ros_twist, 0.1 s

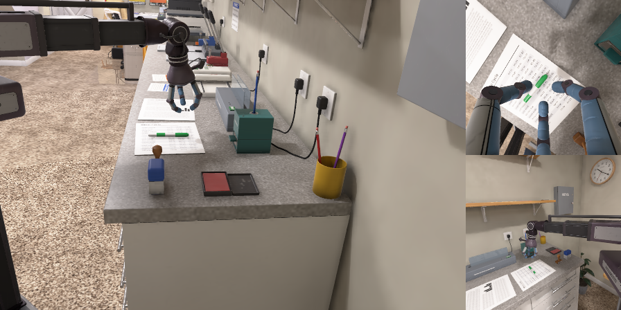R 268 669 1026, -3 22 -97, 80 -58 -16, 36, tips 0 -29 145, 21 12 145, -21 13 145. Camera 1087 -228 1409, -51 75 -41, 81 59 6

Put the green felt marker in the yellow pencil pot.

twist: {linear: {x: -0.016, y: -0.008, z: -0.015}, angular: {x: -0.49, y: -0.05, z: -0.28}}
gripper: {position: 0.042}
thumb: {thumb_x: 0.000, thumb_y: 0.000, thumb_z: 0.000}
index: {index_x: 0.000, index_y: 0.000, index_z: 0.000}
middle: {middle_x: 0.000, middle_y: 0.000, middle_z: 0.000}
